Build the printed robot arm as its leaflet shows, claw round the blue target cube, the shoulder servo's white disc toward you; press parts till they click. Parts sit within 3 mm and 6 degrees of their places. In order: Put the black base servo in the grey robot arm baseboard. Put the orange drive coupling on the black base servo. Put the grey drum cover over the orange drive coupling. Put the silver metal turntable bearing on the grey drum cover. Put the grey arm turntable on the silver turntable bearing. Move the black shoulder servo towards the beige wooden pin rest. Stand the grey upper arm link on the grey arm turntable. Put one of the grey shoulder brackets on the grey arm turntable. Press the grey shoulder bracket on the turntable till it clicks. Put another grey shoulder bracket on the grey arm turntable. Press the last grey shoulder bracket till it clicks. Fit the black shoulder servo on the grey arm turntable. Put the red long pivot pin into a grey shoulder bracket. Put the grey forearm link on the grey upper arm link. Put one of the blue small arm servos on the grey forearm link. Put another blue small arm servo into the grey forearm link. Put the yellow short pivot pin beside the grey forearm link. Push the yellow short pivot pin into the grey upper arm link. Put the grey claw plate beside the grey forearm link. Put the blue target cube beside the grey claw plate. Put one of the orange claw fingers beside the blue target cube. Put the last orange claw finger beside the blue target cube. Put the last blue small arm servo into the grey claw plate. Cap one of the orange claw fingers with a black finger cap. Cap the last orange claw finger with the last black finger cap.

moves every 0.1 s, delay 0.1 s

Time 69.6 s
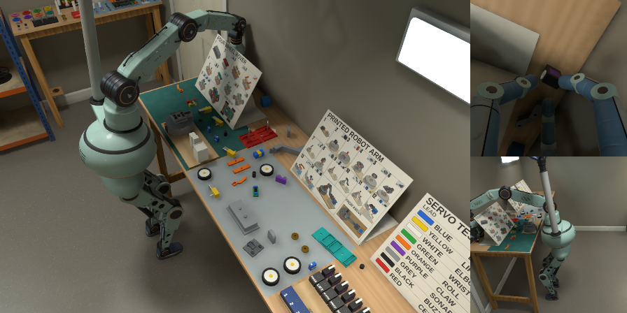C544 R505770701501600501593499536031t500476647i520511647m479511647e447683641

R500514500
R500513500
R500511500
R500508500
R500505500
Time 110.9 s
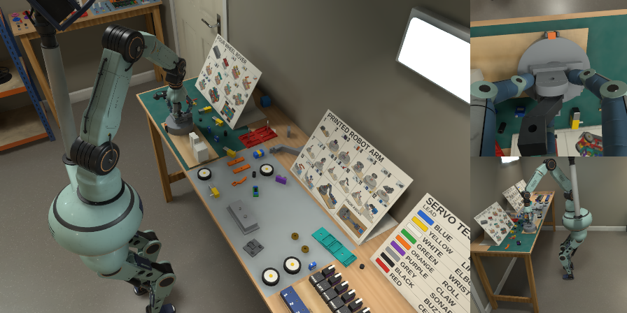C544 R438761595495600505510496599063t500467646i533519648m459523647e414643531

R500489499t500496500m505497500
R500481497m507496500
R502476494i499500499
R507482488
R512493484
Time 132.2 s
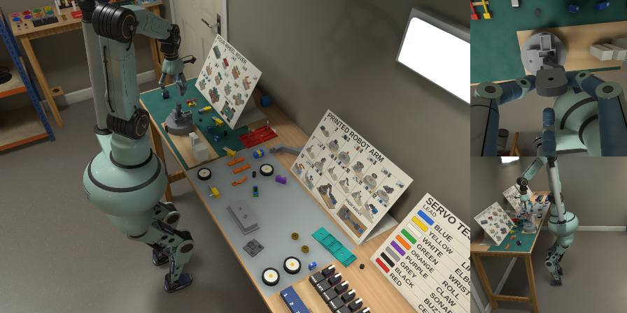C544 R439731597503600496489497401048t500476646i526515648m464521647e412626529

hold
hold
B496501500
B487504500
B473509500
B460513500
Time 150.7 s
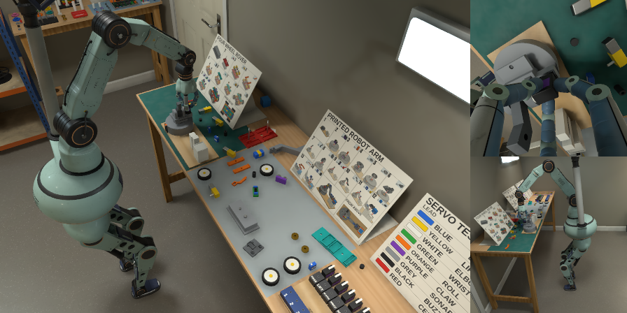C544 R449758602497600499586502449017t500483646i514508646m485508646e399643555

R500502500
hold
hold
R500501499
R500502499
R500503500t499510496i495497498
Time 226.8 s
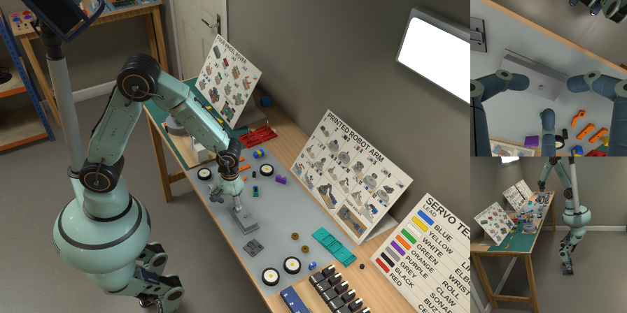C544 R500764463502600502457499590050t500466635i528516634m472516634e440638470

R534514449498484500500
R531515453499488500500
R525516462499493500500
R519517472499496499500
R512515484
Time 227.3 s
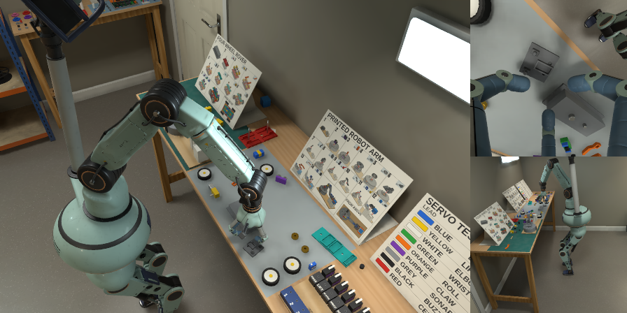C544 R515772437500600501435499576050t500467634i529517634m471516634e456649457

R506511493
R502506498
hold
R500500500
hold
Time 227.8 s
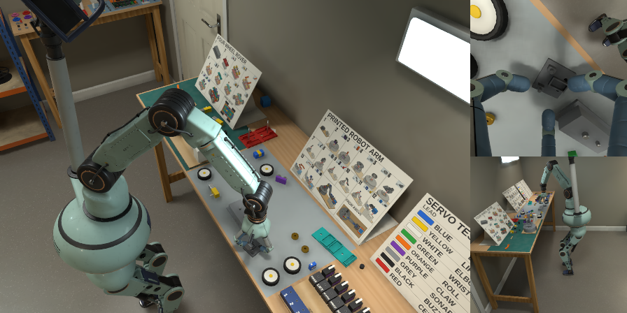C544 R518776432501600500434501575050t500467634i529517634m471516634e460653454

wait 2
R500502500t500505499i495497499m505498499
R501505500
R501508500m504498499
R500509501i495497499m505497499
R500511501i496497500
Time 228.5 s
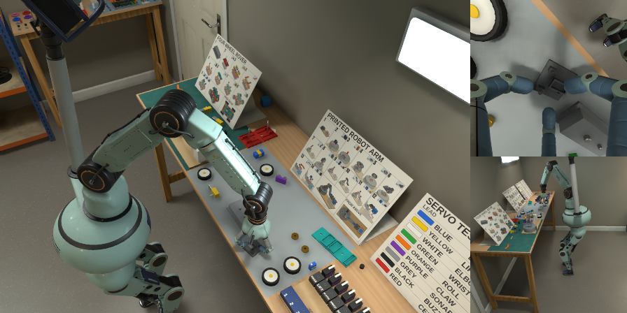C544 R519778432501600500434501575041t500472633i525514633m475515633e461654454

R500512500t500505500
R500511500t500505499i498499499m501499499
R500510500t500504500i499500500m501499500
R500508500t500500499i497499499m502498499
R500505500t500498500i500500501m499500500
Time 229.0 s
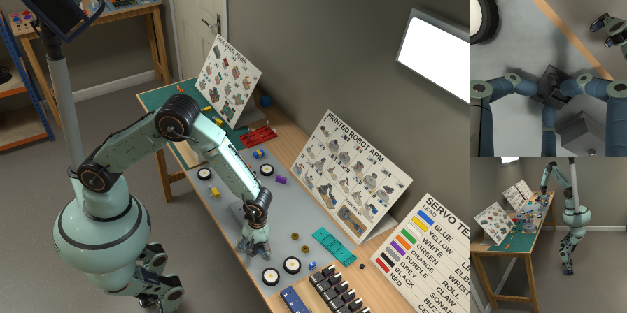C544 R519784432501600500434501575032t500476632i521512632m479512632e463657453

Rt500501499i497498499m502499499
Rt500501501i501501501m500500501
hold
hold
Rt500505500i496497500m505498500
Rm504498500
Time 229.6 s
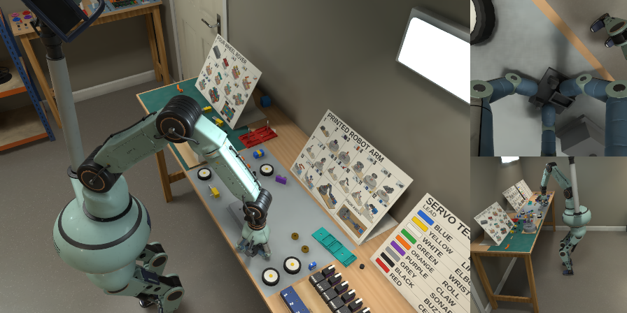C544 R518785432501600500434501575030t500477633i520512633m480511633e464658453

Rt500505500i495497500m504498500
Rt500504500i495497500m504497500
Rt500503500i495498500m504497500
Rt500504500i499500500m501500500
Rt500500499i497499498m503499498
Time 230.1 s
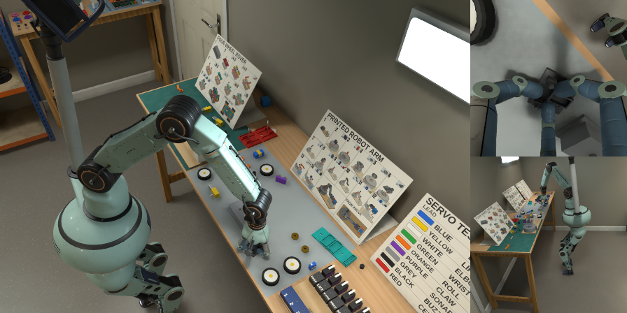C544 R518785432501600500434501575018t500484633i515508634m484508633e464658453

Rt500501498i494498496m505498496
Rt500502497i492496494m508496495
hold
Ri492497495
hold
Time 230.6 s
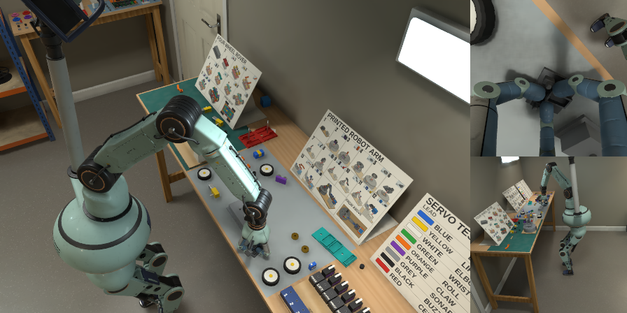C544 R519785432501600500434501575015t500487630i515505632m484506632e464658453

hold
hold
hold
hold
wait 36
R500494500
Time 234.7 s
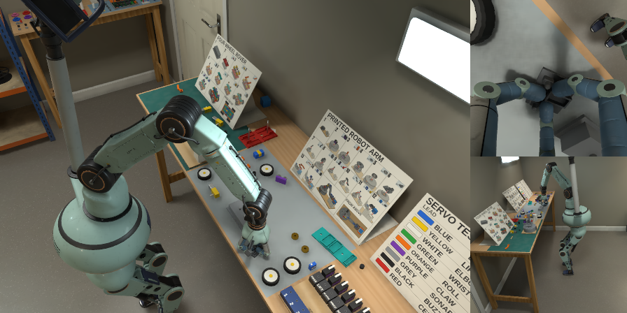C544 R519785432501600500434501575014t500487630i515505632m484506632e464658453

R500488500
R500479500
R500474500
R498475504
R494481511
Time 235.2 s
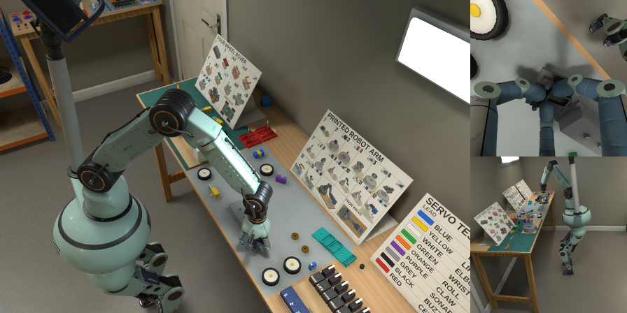C544 R518776432502600500434501575014t500487630i515504632m484506632e460654454

R488485524500501500500
R483487536
R478488546500502500500
R474489552500504501500
R472490555501504501500
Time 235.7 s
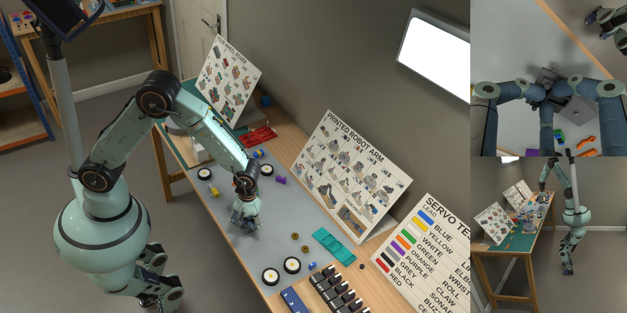C544 R510768450502600499436502577014t500487630i515504632m484506632e451645463

R472490556501504500500
R472490557501504500500
R472490557501504500500
R472490556501504501500
R472489556501504501500
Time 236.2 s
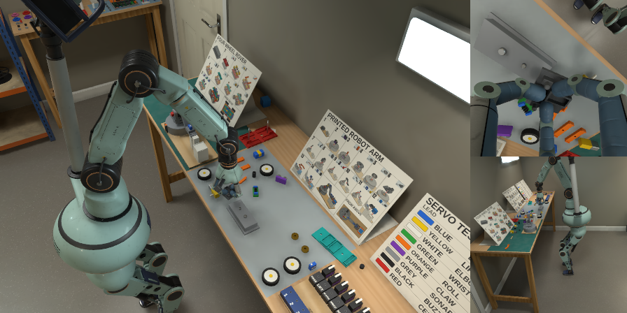C544 R496763481503600500442502581014t500487630i515504632m484506632e437636475

R472489557502505500500
R473490556502504500500
R472490557501504501500
R472490558501504501500
R473489557501504500500
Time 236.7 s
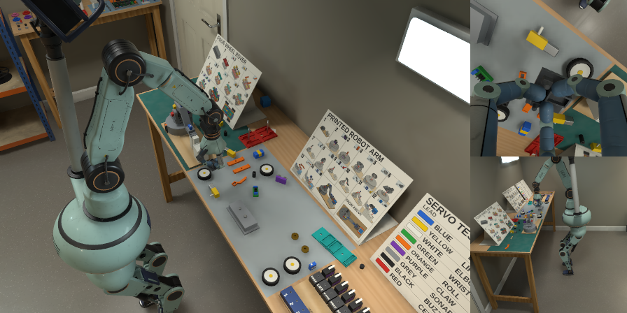C544 R482758508503600500448501585014t500487630i515504632m484506632e426632483

R473489557502504500500
R472490556502504501500
R473491555501504501500
R476493550501503501500
R479495543501502501500
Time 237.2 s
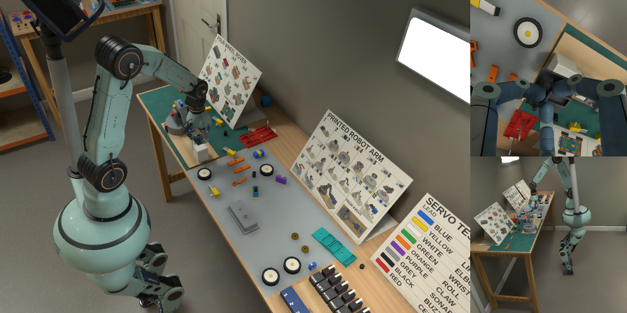C544 R467752541503600501455501589014t500487630i515504632m484506632e422633490

R484499533
R489504524501501501500
R494513514
R497520507
R498519503
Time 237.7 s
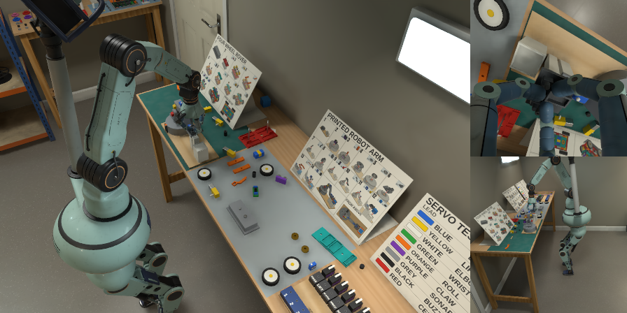C544 R460755555502600502457500590014t500487630i515504632m484506632e422635498

R499512503
R499506502
hold
hold
hold
R500502501501502499500
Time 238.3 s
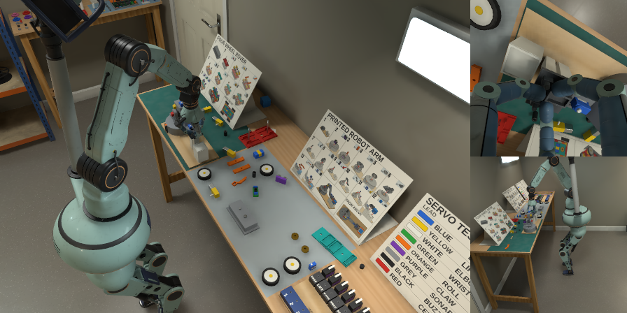C544 R460759556502600502457499590014t500487630i515504632m484506632e424637501

R499504502501503499500
R499504501501502499500
R499503500
R500503500
R500503500
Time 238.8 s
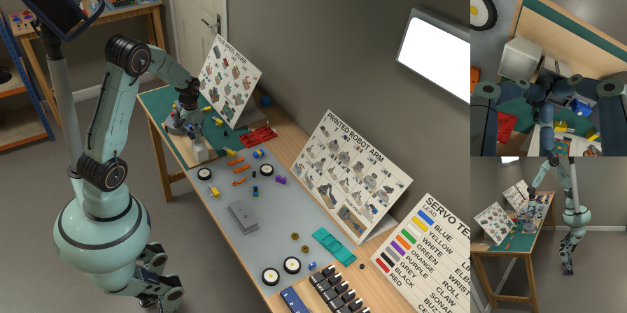C544 R459761557504600503459498591014t500487630i515504632m484506632e424638502

R500503500
R500502500
hold
hold
R500500500
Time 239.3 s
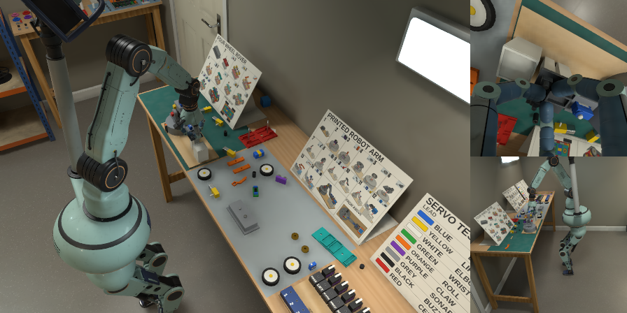C544 R459762557504600503459498591014t500487630i515504632m484506632e425638502

R500501500498501499500
R500502500497502498500
R500503501
R500503500
R500503500
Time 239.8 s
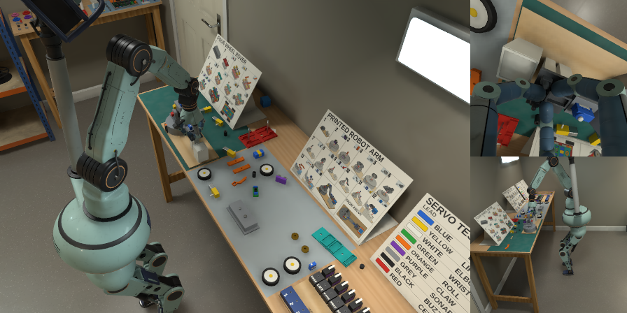C544 R459763557505600501461501592014t500487630i515504632m484506632e425639504

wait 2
R501501499i493499496
R501500500t500498501i495501498m505500498
R500500500t500494502i501504500m500503499
Rt500491503i504506501m497505501
R500499500t500493502i505506501m497505501
Ri504506501m497504501
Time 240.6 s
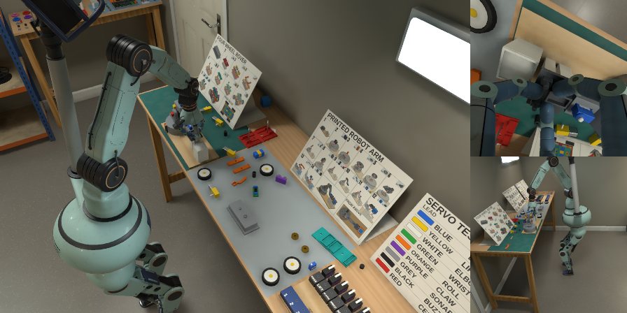C544 R459763557505600501461501592019t500482632i516506631m484508632e425639504

R500495500
R500488500m499501500
R500475500i499500500
R500465500i499499500
R500456500
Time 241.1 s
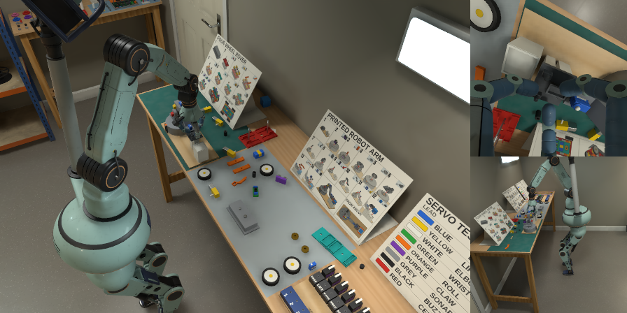C544 R459757557505600501461502592029t500478633i520512632m481511633e423637501

R500451500
R500455500
R500465500
R500477500
R500486500
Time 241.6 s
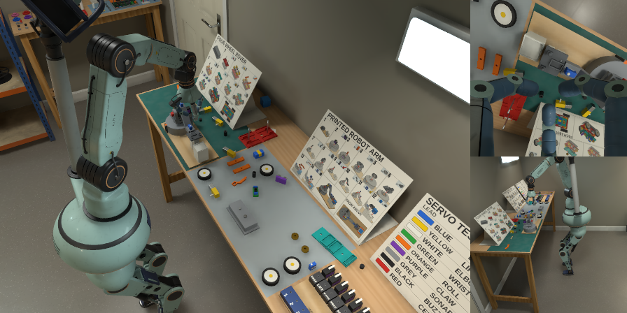C544 R459734557505600501461501592028t500478633i519511632m481511633e416631490

R500494500
R500498501
hold
hold
hold
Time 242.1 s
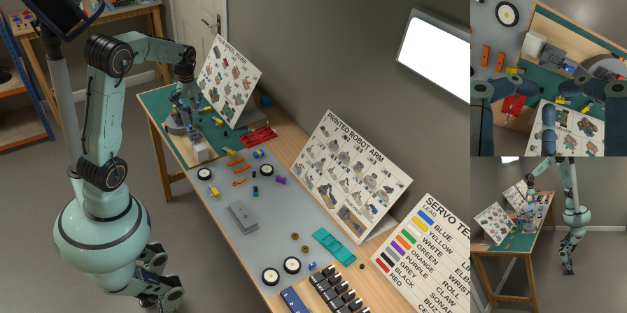C544 R459730557505600501461501592028t500478633i519511632m481511633e415631489

B501502500
B502505500
B504508500
B505511500
B507515500
B508518500
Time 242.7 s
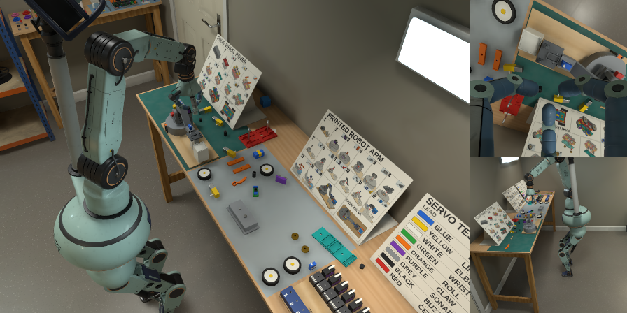C544 R459730560505600501461501592028t500478633i519511632m481511633e415631493

B509521500
B510523500
R500500500 B512526500
B513529500
B513531500
